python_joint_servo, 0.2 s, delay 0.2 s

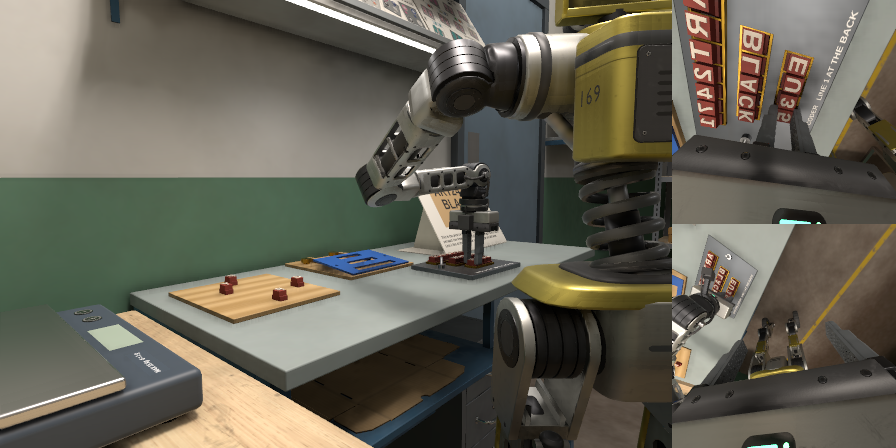R joints 107 35 -73 103 -69 112 -106, 383 -129 373, 0 0 -100, 0 -100 0, 110. L joints 54 25 -69 94 -122 95 14, 432 89 36, 0 0 -100, -74 -68 0, 19. Torso joints 482. Base. Camera -623 392 227, 99 4 -9, 4 -100 -2
right.servo_j([1.865, 0.610, -1.266, 1.792, -1.206, 1.963, -1.847])
right.gripper.move(0.110)
left.servo_j([0.945, 0.441, -1.208, 1.639, -2.126, 1.663, 0.242])
left.gripper.move(0.019)
torso.move(0.482)
base.move(0.000, 0.000, 0.000)

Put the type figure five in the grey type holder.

left.servo_j([0.953, 0.446, -1.201, 1.657, -2.116, 1.676, 0.250])
left.gripper.move(0.010)
